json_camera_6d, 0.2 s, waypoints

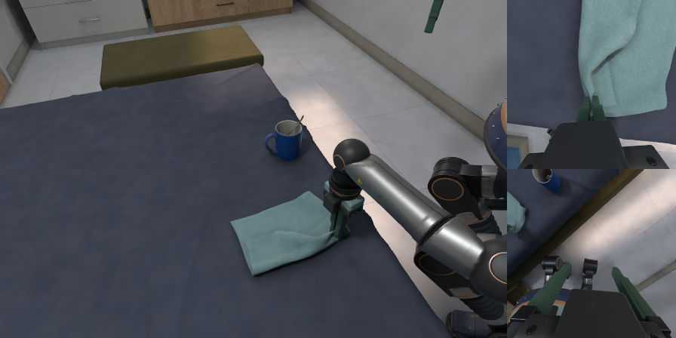R 443 -366 825, 3 73 68, 48 -61 63, 80. L 194 144 783, 4 74 68, -51 -57 65, 4. Camera 657, -4 -73 -68
{"right": {"position": [0.443, -0.366, 0.825], "rotation": [-0.878, -0.305, 0.370, 0.478, -0.612, 0.630], "gripper": 0.080}, "left": {"position": [0.194, 0.144, 0.783], "rotation": [-0.861, 0.370, -0.349, -0.507, -0.567, 0.649], "gripper": 0.004}}

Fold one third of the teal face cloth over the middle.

{"right": {"position": [0.443, -0.366, 0.825], "rotation": [-0.877, -0.305, 0.370, 0.478, -0.611, 0.630], "gripper": 0.080}, "left": {"position": [0.194, 0.142, 0.782], "rotation": [-0.861, 0.371, -0.349, -0.507, -0.567, 0.649], "gripper": 0.000}}
